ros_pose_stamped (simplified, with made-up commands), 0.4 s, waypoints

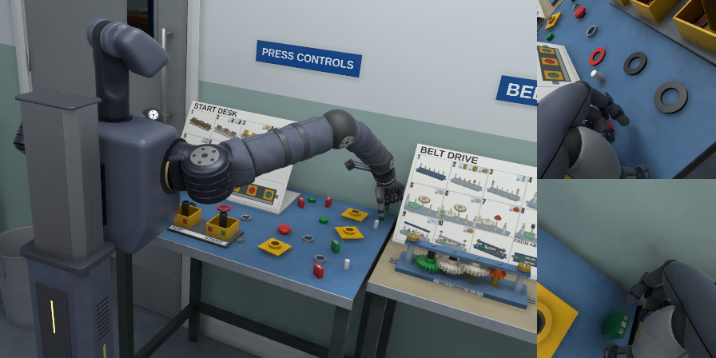R 669 -555 30, -1 -14 -99, 99 -13 1, 30, tips 15 16 125, 15 78 126, 6 43 75, -10 40 66, -21 39 60. L 511 130 30, 0 0 -100, 26 97 0, 31, tips 15 -15 124, 15 -79 125, 6 -43 74, -10 -40 66, -22 -39 60. Camera -843 -676 700, 88 30 -38, 36 -93 8
right_pose: {position: {x: 0.6692, y: -0.5551, z: 0.0302}, orientation: {x: 0.749, y: 0.659, z: -0.051, w: 0.049}}
right_gripper: {position: 0.0303}
right_thumb: {thumb_x: 0.0149, thumb_y: 0.0156, thumb_z: 0.1247}
right_index: {index_x: 0.0151, index_y: 0.0782, index_z: 0.1256}
right_middle: {middle_x: 0.0060, middle_y: 0.0435, middle_z: 0.0745}
right_ring: {ring_x: -0.0098, ring_y: 0.0400, ring_z: 0.0660}
right_little: {little_x: -0.0213, little_y: 0.0390, little_z: 0.0596}
left_pose: {position: {x: 0.5114, y: 0.1296, z: 0.0300}, orientation: {x: 0.130, y: 0.992, z: 0.002, w: 0.001}}
left_gripper: {position: 0.0308}
left_thumb: {thumb_x: 0.0151, thumb_y: -0.0153, thumb_z: 0.1244}
left_index: {index_x: 0.0150, index_y: -0.0789, index_z: 0.1254}
left_middle: {middle_x: 0.0060, middle_y: -0.0434, middle_z: 0.0740}
left_ring: {ring_x: -0.0097, ring_y: -0.0403, ring_z: 0.0658}
left_little: {little_x: -0.0215, little_y: -0.0393, little_z: 0.0596}

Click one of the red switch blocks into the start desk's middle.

right_pose: {position: {x: 0.6685, y: -0.5559, z: 0.0307}, orientation: {x: 0.746, y: 0.663, z: -0.052, w: 0.044}}
right_gripper: {position: 0.0308}
right_thumb: {thumb_x: 0.0147, thumb_y: 0.0150, thumb_z: 0.1250}
right_index: {index_x: 0.0154, index_y: 0.0784, index_z: 0.1255}
right_middle: {middle_x: 0.0060, middle_y: 0.0428, middle_z: 0.0742}
right_ring: {ring_x: -0.0098, ring_y: 0.0405, ring_z: 0.0665}
right_little: {little_x: -0.0209, little_y: 0.0383, little_z: 0.0597}
left_pose: {position: {x: 0.5103, y: 0.1185, z: 0.0500}, orientation: {x: 0.096, y: 0.994, z: -0.004, w: 0.046}}
left_gripper: {position: 0.0303}
left_thumb: {thumb_x: 0.0148, thumb_y: -0.0155, thumb_z: 0.1247}
left_index: {index_x: 0.0150, index_y: -0.0787, index_z: 0.1254}
left_middle: {middle_x: 0.0060, middle_y: -0.0435, middle_z: 0.0738}
left_ring: {ring_x: -0.0097, ring_y: -0.0404, ring_z: 0.0666}
left_little: {little_x: -0.0213, little_y: -0.0393, little_z: 0.0597}
